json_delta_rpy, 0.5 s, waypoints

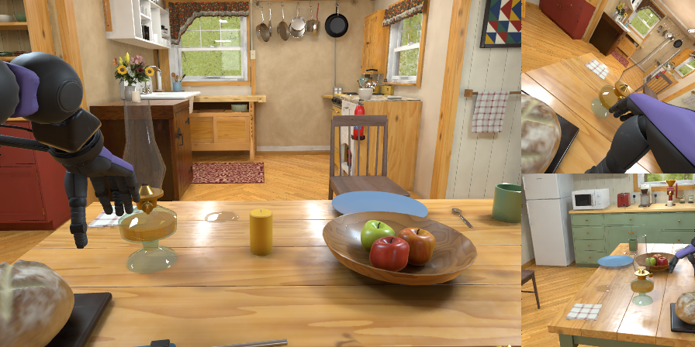R 115 -465 175, 0 0 -100, 100 0 0, 93, tips 15 -10 122, 21 103 119, 4 105 123, -13 105 119, -28 101 98. Base. Camera -405 -713 390, 97 -1 -26, -1 -100 -1

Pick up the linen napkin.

{"arm": {"position": {"x": 2.5, "y": 15.0, "z": -3.2}, "rotation": {"roll": -0.4, "pitch": 0.3, "yaw": -5.7}, "grip": 0.80, "thumb": {"thumb_x": 0.0, "thumb_y": 13.1, "thumb_z": 0.1}, "index": {"index_x": 0.0, "index_y": -10.2, "index_z": 3.1}, "middle": {"middle_x": 0.0, "middle_y": -14.2, "middle_z": 0.1}, "ring": {"ring_x": 0.1, "ring_y": -13.5, "ring_z": 0.3}, "little": {"little_x": 0.0, "little_y": -9.0, "little_z": 4.6}}}
